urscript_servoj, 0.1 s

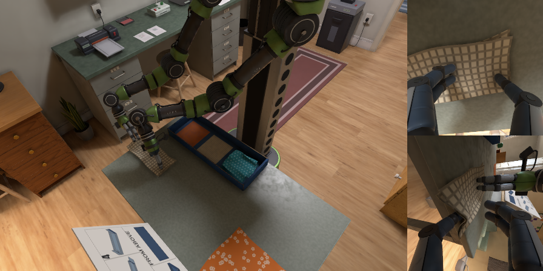R joints 14 29 57 31 -91 -101, 631 -152 35, 8 94 -34, 3 34 94, 33, tips 0 -25 145, 12 25 147, -12 25 147. L joints -30 38 53 -39 -103 -76, 617 7 18, 0 -1 -100, 20 98 -1, 70, tips 0 44 146, 12 -43 147, -12 -43 147. Torso joints 625. Base. Camera 828 678 950, -38 -52 -77, -75 65 -7
servoj([0.2477, 0.4977, 0.9891, 0.5372, -1.5820, -1.7574]) # right
rq_move(188) # right
set_thumb([0.000, -0.025, 0.145]) # right
set_index([0.012, 0.025, 0.147]) # right
set_middle([-0.012, 0.025, 0.147]) # right
servoj([-0.5251, 0.6550, 0.9272, -0.6861, -1.7897, -1.3285]) # left
rq_move(114) # left
set_thumb([0.000, 0.044, 0.146]) # left
set_index([0.012, -0.043, 0.147]) # left
set_middle([-0.012, -0.043, 0.147]) # left
set_torso([0.625])
set_base([0.000, 0.000, 0.0000])

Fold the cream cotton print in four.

servoj([0.2476, 0.4981, 0.9877, 0.5375, -1.5817, -1.7576]) # right
rq_move(204) # right
set_thumb([0.000, -0.021, 0.145]) # right
set_index([0.012, 0.019, 0.147]) # right
set_middle([-0.012, 0.020, 0.147]) # right
servoj([-0.5237, 0.6528, 0.9249, -0.6794, -1.7858, -1.3268]) # left
rq_move(113) # left
set_middle([-0.012, -0.042, 0.147]) # left
set_base([0.000, 0.000, 0.0002])
